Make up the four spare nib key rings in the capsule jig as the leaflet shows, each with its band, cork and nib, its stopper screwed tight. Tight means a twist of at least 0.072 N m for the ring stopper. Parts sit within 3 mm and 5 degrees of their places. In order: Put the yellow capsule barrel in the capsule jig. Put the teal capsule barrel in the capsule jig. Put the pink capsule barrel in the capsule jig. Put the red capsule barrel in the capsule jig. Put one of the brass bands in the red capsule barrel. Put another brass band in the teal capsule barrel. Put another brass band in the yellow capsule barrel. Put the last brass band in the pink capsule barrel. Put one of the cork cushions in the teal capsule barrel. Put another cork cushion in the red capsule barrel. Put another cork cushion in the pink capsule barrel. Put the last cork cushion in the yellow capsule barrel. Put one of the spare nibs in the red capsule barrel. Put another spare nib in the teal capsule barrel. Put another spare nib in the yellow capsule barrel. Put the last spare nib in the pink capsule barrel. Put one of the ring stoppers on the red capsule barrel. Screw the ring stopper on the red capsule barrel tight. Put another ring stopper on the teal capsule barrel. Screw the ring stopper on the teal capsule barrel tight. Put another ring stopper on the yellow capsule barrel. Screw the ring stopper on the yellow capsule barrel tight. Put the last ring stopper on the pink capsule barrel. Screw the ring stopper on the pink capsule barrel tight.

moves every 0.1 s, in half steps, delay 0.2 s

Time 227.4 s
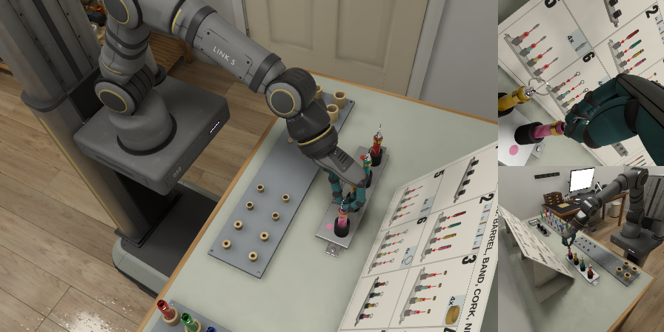C554 R521670348492597479580494440000t513533604i520544605m506546605e441603415

R504504498501560502500
R504502498500584500500t500508497
R505502497498592501500
R505502497497594499500
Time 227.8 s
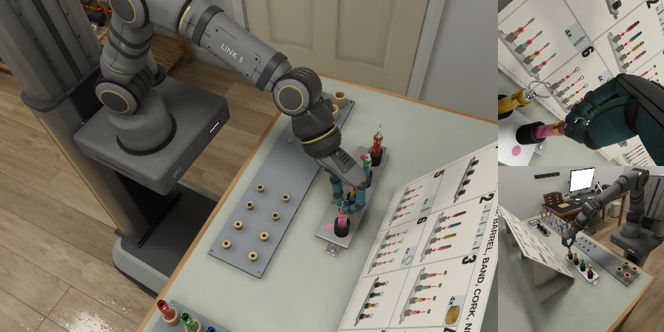C554 R521671348488597481571495430000t513533604i519543605m505546605e444604417

R505502497498590501500
R504498498500564500500
R502494499
hold
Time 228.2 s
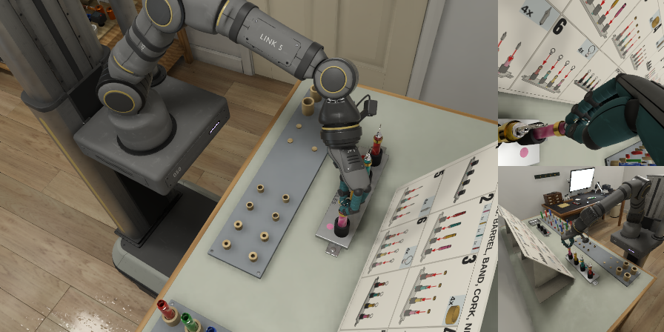C554 R521671348480597489524494403000t513533604i519543605m505546605e457612420

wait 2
R500498500t500506498m500494497
R500500500t500502500i500499500m500498499
Rt500499500i500501500m500501500
Rt500499500i500501500m500501500
Rt500498500i500502500m500502500
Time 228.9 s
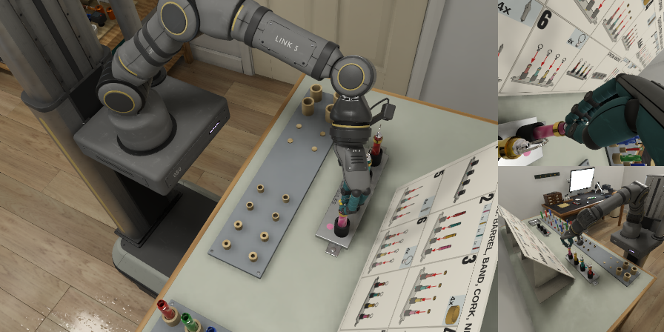C554 R521670348478597492510494401001t513532604i520544605m505548606e460616419

R498500496t500501500i500500499m500499500
R496498488503500492500t500498500i500503500m500502500
R496494478505500484500t500491500i500511500m499509499
R495490471509502478500t500483500i500513501m500515499
R495488467510500475500t500477499i500516500m500516499
R495490467510500475500t500473498i500521501m500517500
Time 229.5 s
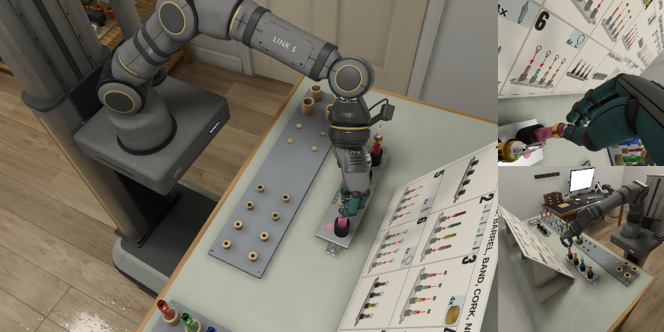C554 R521670347482598493510495401009t513528604i520547605m505551606e459615418

R498492470509500478500t500478499i500522500m500517500
R509494478506500486500t500491500
R519496484503500492500
R521498485t500503501
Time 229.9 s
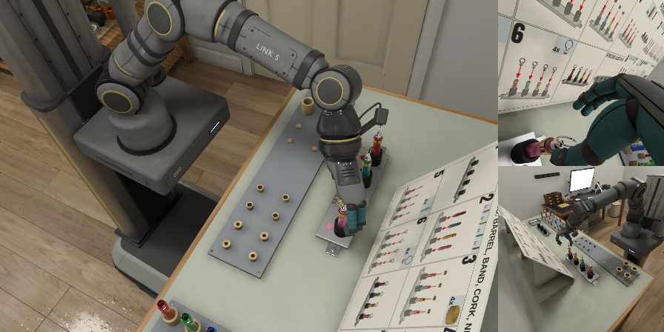C554 R521669342496600499509499400058t513500604i520571606m505571605e456612415

R515500481
R506500477
R496500475
R487500478
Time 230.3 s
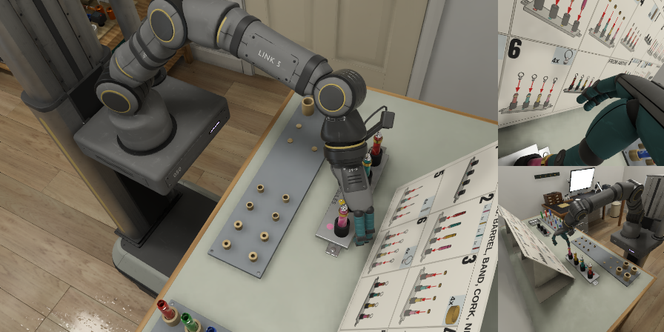C554 R524668339500600500509500400068t512498604i520578605m505578605e458615413

R479500486t500504500
R474500493
R473500500t498505500
R475500508
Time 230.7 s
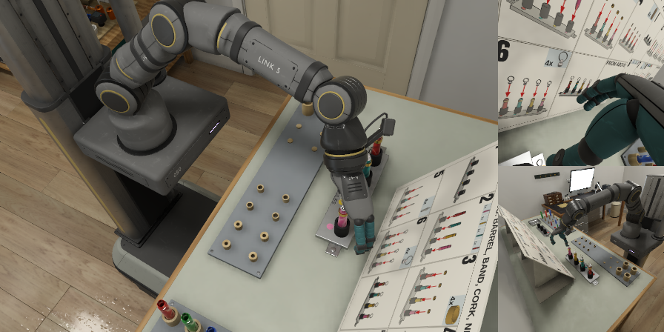C554 R523668336500600500509500400068t514498604i520578605m505578605e457615411

R481502516t495501500
R489502523t494499500
R500500527t495497500
R512500523t497495500
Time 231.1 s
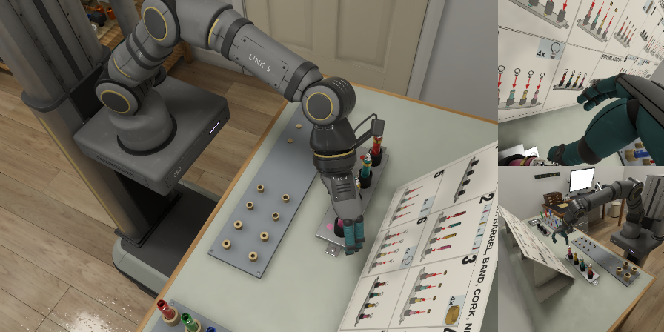C554 R519668337500600500509500400061t515505605i520578605m505578605e455612413

R520500517t499494500
R525500505t501494500
R526500498t502495500
R523500488t504497500
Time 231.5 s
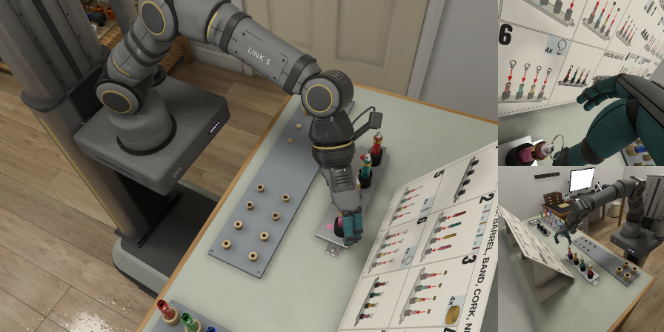C554 R520669340500600500509500400063t509503605i520578605m505578605e454611415

R516498483t505499500
R507498474t505501500
R497498472t505503500
R487500475
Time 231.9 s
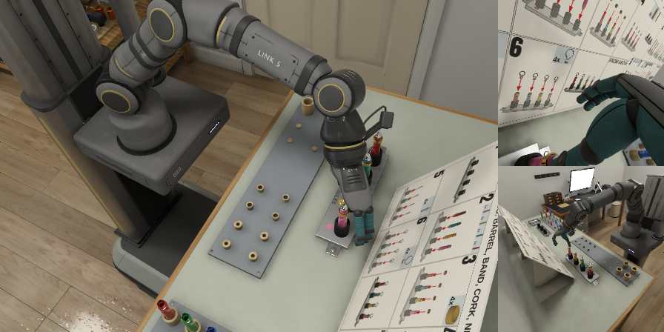C554 R524669340500600500509500400070t510496604i520578605m505578605e457614413

R479500481t502505500
R475502490t500505500
R472500498
R475500508t496504501
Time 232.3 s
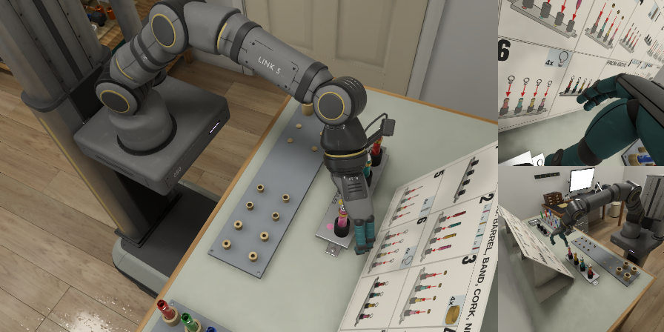C554 R523669336500600500509500400069t516497604i520578605m505578605e458615411

R478500518
R487500524t493500500
R500498527t493497500
R513498525t495495499
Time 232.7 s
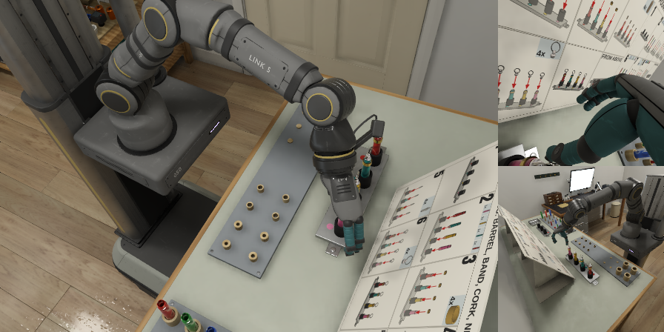C554 R519669336500600500509500400061t517504605i520578605m505578605e455612413

R521500519t498494499
R525500510t500494499
R528500497t502495500
R525500487t503496500
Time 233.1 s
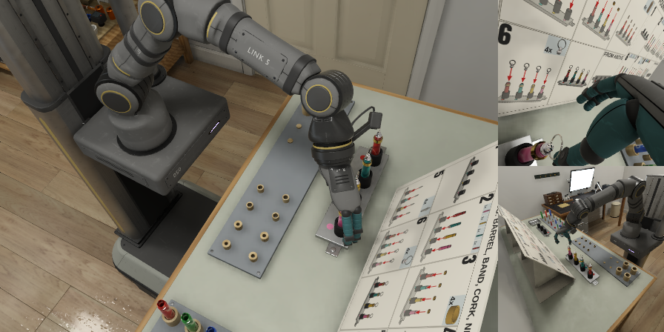C554 R520668340500600500509500400063t509503604i520578605m505578605e454611415

R519500479t505498500
R509500482
Rt505502501
Rt504503501
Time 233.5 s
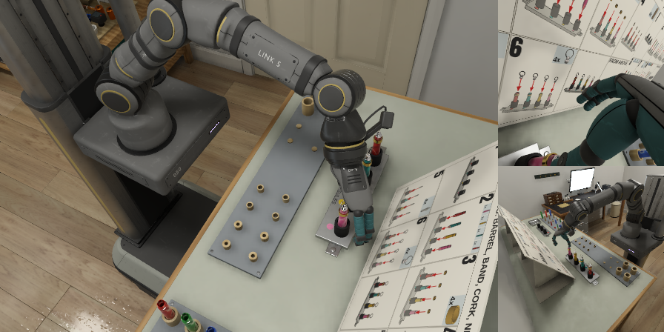C554 R524669339500600500509500400070t509496604i520578605m505578605e457615413

Rt502504501
Rt501505501
R498500496
R496500491t499504500
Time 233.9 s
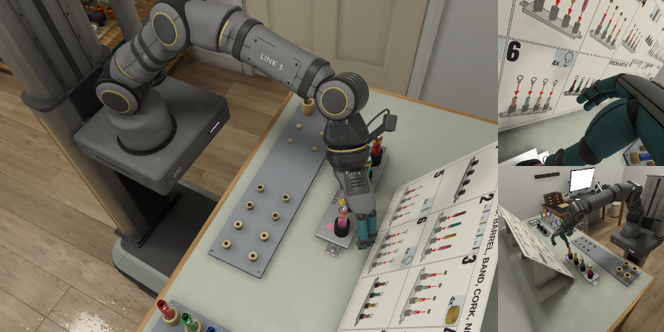C554 R525669338500600500509500400068t515497604i520578605m505578605e458615412

R491500482t498504500
R486500480t497503500
R479500484t496501500
R473500491t494501500
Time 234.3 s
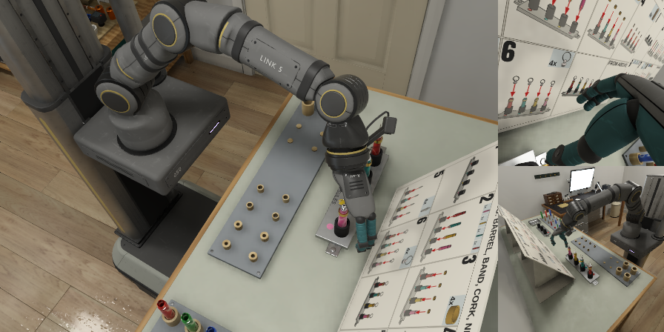C554 R524669337500600500509500400065t517501605i520578605m505578605e458616411

R470500497t492500500
R476500510t491498499
R480500519t493497499
R491500522t495496499
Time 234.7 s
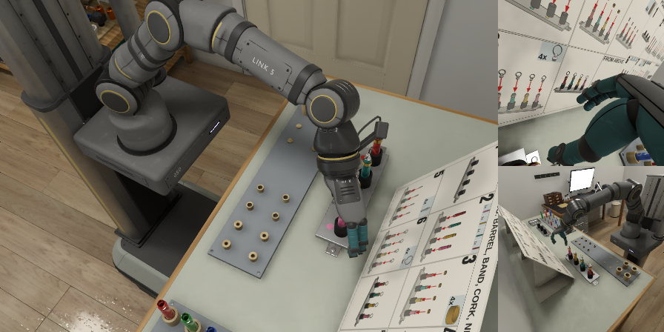C554 R520669335500600500509500400062t515504605i520578605m505578605e456614411

R499500525t497495499
R513500521t499494499
R521500519
R527500509t503495500
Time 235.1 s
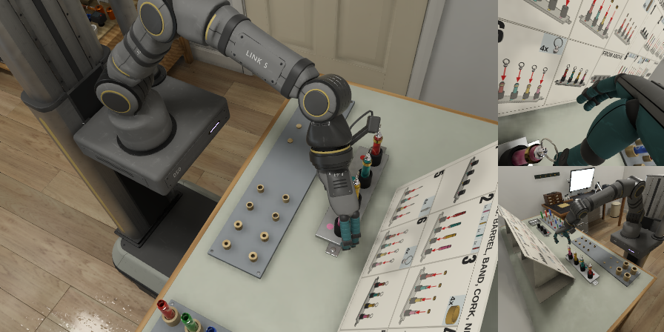C554 R519669339500600500509500400063t508502604i520578605m505578605e454611414

R527500500t504497500
R523500488t506498500
R518500478t506500500
R508500471t506502501
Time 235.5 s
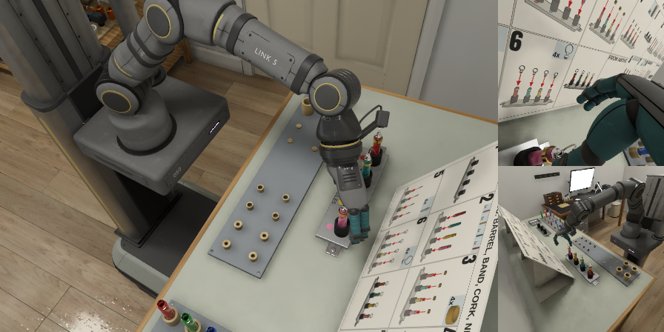C554 R523669341500600500509500400069t508497603i520578605m505578605e456613414

R498500470
R487498473t502504501
R479498481t500505501
R473498491t499506501
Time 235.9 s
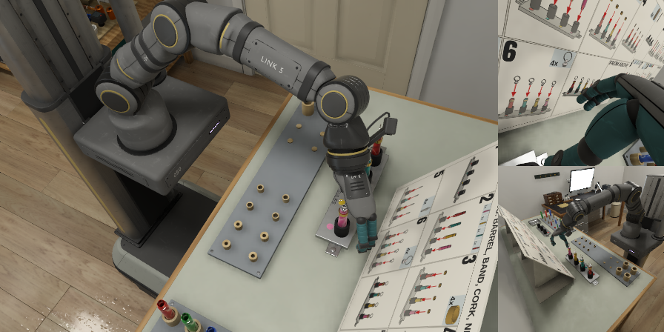C554 R524669336500600500509500400070t515496604i520578605m505578605e458616411

R473500500t497505501
R482500504
Rt495502500
R496500500t495500499
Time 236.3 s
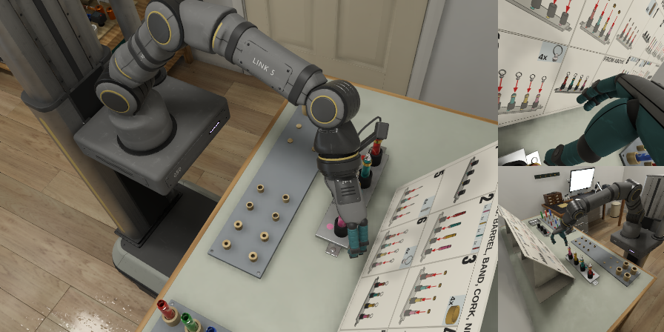C554 R521669335500600500509500400064t517501605i520578605m505578605e456614411

Rt495499499
Rt494498499
hold
Rt496496499
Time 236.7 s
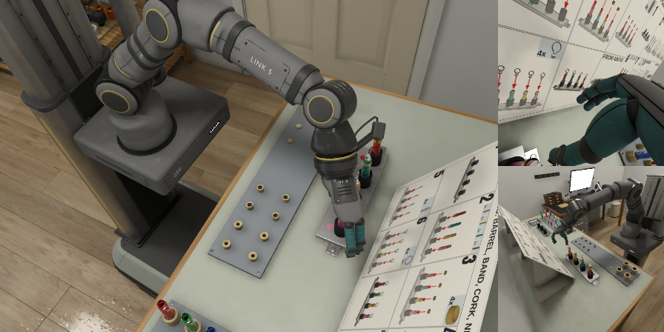C554 R520669335500600500509500400062t514504605i520578605m505578605e456613412

hold
R499500503t499495499
R496500506t500495500
R496498511
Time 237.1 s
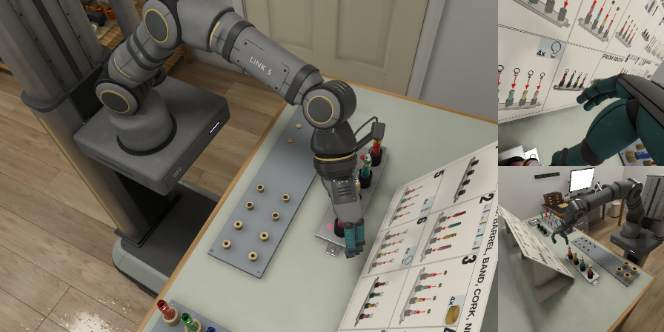C554 R520669335500600500509500400063t510503604i520578605m505578605e456613412

R496498513t501496500
R499496516t501496500
R499498516t502496499
R501498515
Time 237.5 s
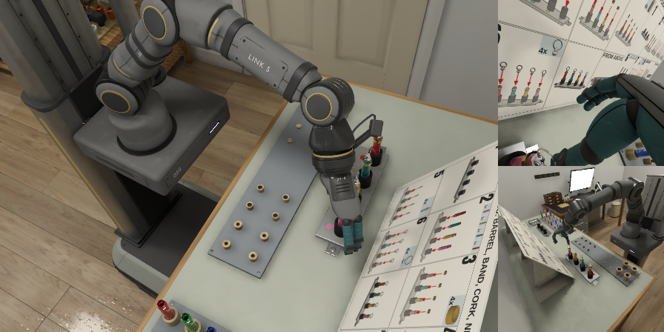C554 R519669337500600500509500400065t510501605i520578605m505578605e455612413

R504500513t502496499
R510502511t502496500
R513502507t503497500
R513502504
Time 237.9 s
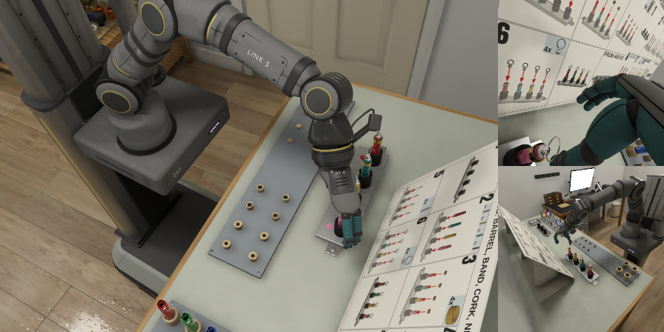C554 R519669340500600500509500400067t511499604i520578605m505578605e454611414

R514500502t504500500
R514500497t504502500
R513498496t504504501
R511500490
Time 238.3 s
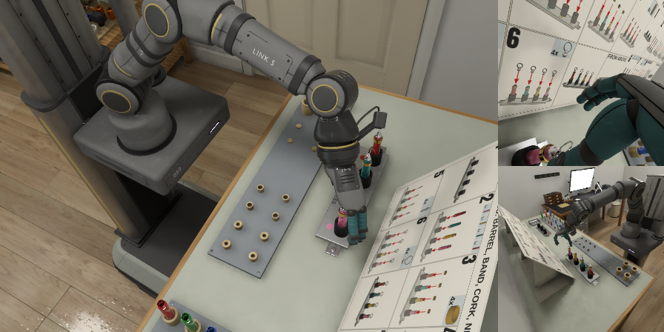C554 R522669341500600500509500400071t512495604i520578605m505578605e455612414

R509500491t500503500
R505500488t498502500
R503498487
R499498485
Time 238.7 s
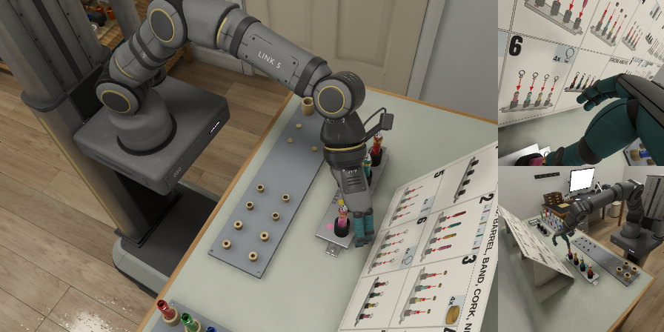C554 R524669339500600500509500400066t515499604i520578605m505578605e457614413

R497500486t499500500
R496500487
R494500487
R490500489
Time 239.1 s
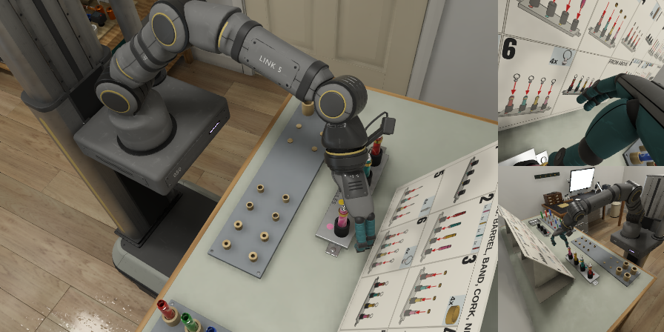C554 R524669337500600500509500400066t513500604i520578605m505578605e458615412

R487500493
R485500496
R484498499
R483498502
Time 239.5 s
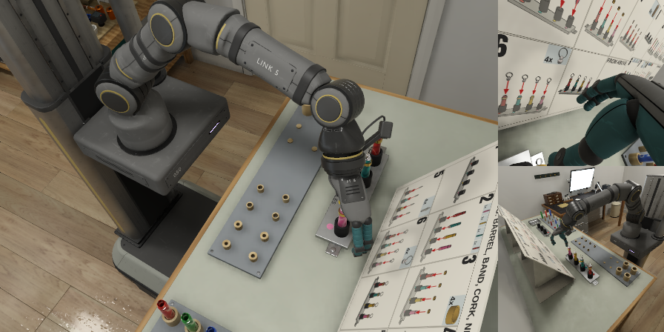C554 R522669336500600500509500400066t514500604i520578605m505578605e457615411

R484500504t496499500
R484500508t494499500
R499498498500500500500t491497499
Rt489496499
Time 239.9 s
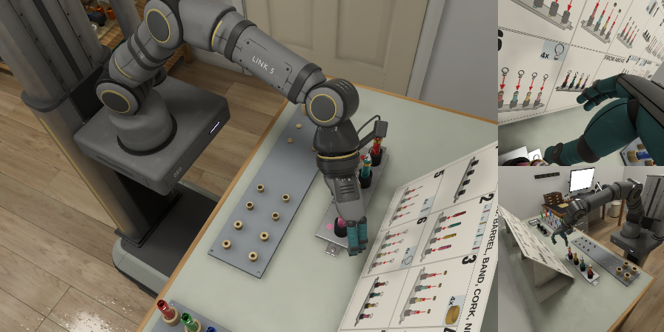C554 R521669336500600500509500400063t519503605i520578605m505578605e456613412

Rt488494499
Rt489495499
Rt489496498
Rt489496498
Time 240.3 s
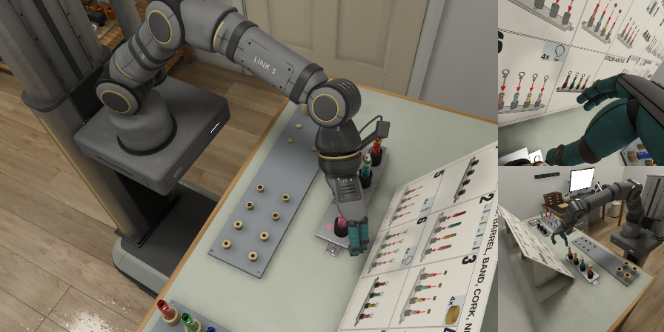C554 R521669336500600500508500400065t516501605i520578605m505578605e456614412

Rt488496498
R487500500
R480500501t488495498
R480500501
Rt487495498
Rt485494497
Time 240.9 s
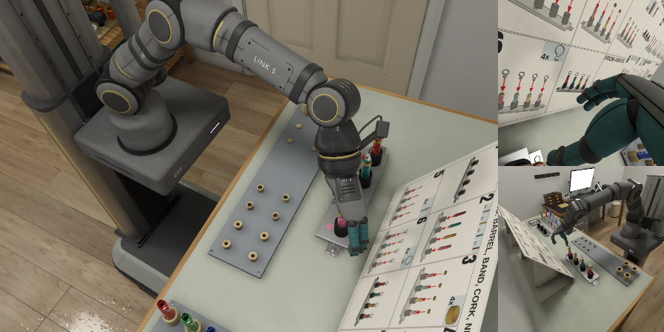C554 R521669336500600500508500400065t515501605i520578605m505578605e456613412

Rt484494497
Rt483494497
Rt482493497
R483500502
R480500501t481493496
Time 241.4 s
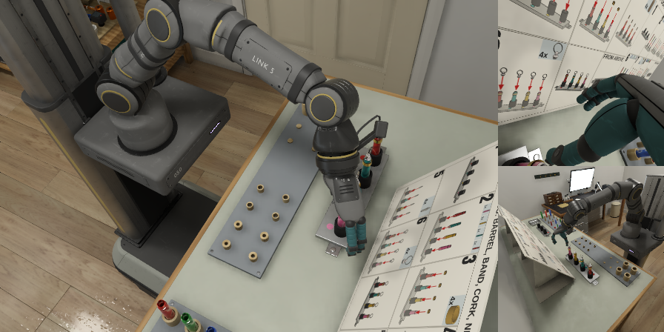C554 R521669336500600500507500400064t516502605i520578605m505578605e456613412

R480500501t480493496
R482500500t479492495
Rt478492495
Rt477491494
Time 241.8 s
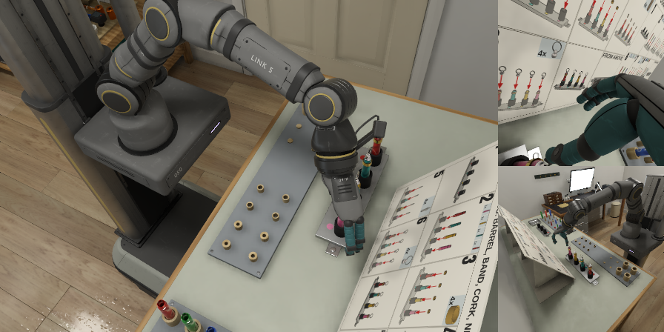C554 R520669336501600500507500400064t517502605i520578605m505578605e455613413

Rt476491494
R488500499t477490494
R499498494t476490494
R511498490t481488494
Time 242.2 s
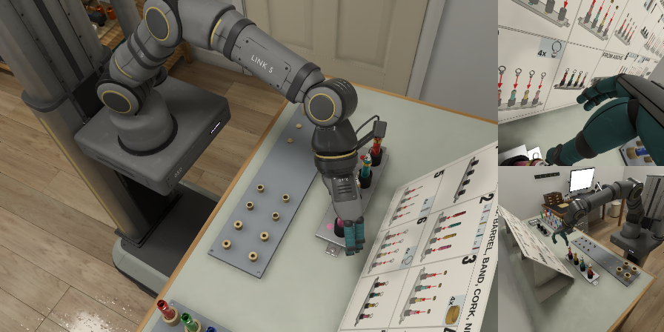C554 R520669336501600500507500400064t516502605i520578605m505578605e455613413

R514498484
R513494482
R504482482t488493495
R497472486t492498497
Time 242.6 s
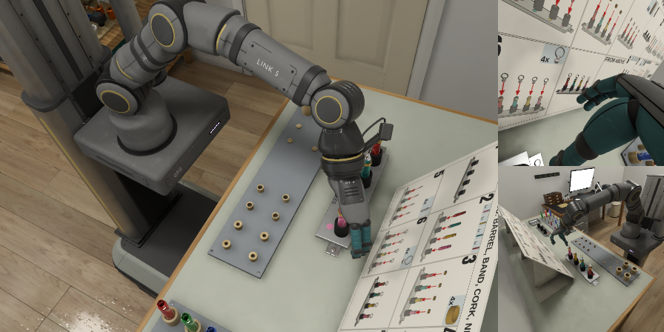C554 R523669335500600500507500400070t509496603i520578605m505578605e457615411

R495460489t495500498
R493450495500496500500t494497498i500505500m500505500
R492444502500488500500t505497502i500510499m500511500
R486440507500480500500t508497503
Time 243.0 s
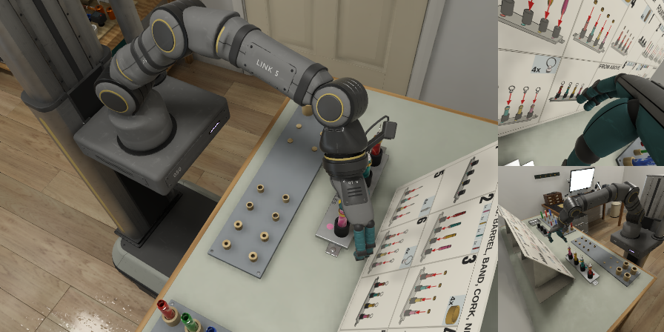C554 R523665332500600500508500400073t501493600i520579605m505578605e458616409

R475442513500470500500t509499503i500506499m500507500
R468450516500464500500t506500501
R461462520500460500500t505500501
R454470523500458500500
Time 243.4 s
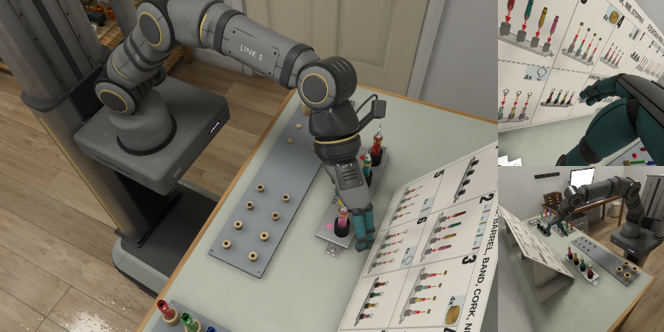C554 R520655334500600500521500402081t509489603i520589604m505589605e454612409

R445476530502458499500
R437478536503460501500
R430484539503466501500
R430488539501474502500
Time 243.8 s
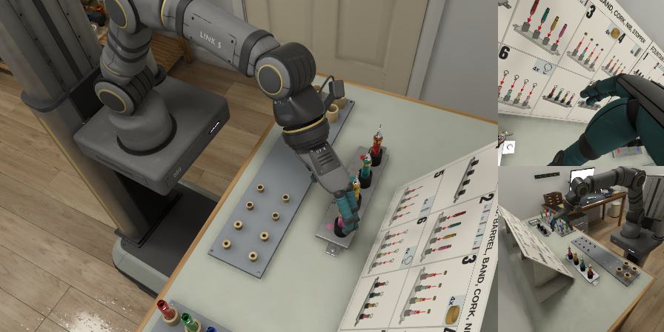C554 R512650338501600500545499410081t513489603i520589604m505589605e442604413

R443496533
R458498523500494500500
R479502513
hold
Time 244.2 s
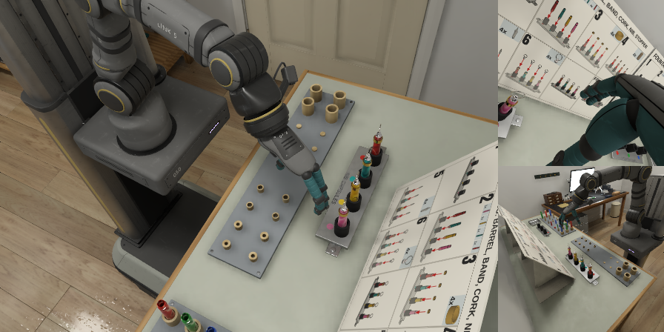C554 R501648345500600500557500418081t513489603i520589604m505589605e428598418

hold
hold
hold
hold
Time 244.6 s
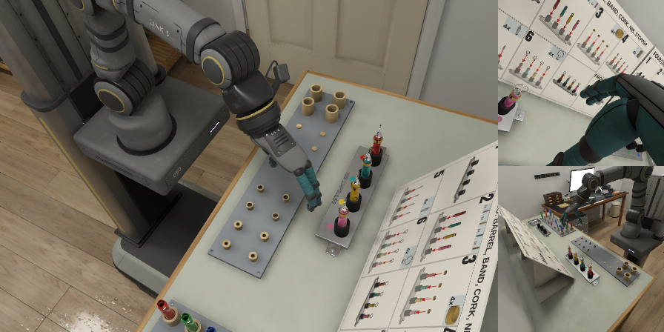C554 R499648346500600500557499418081t513489603i520589604m505589605e425597420

R499500498
hold
hold
hold
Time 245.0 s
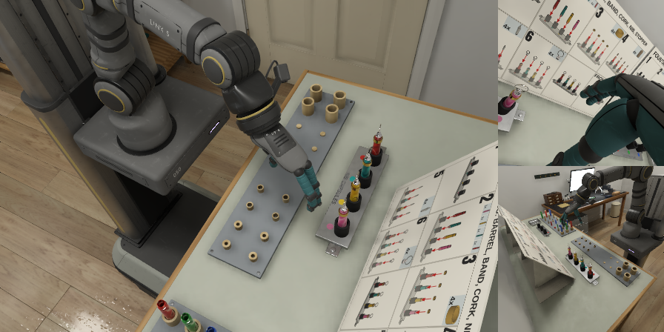C554 R499648346500600500557500418081t513489603i520589604m505589605e425597420

hold
hold
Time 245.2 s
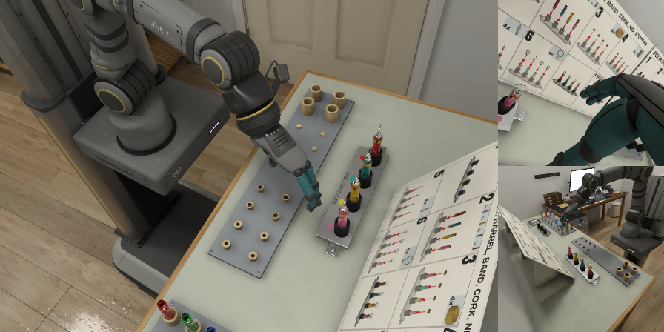C554 R499648346500600500557500418081t513489603i520589604m505589605e425597420

hold
hold
hold
hold
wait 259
done
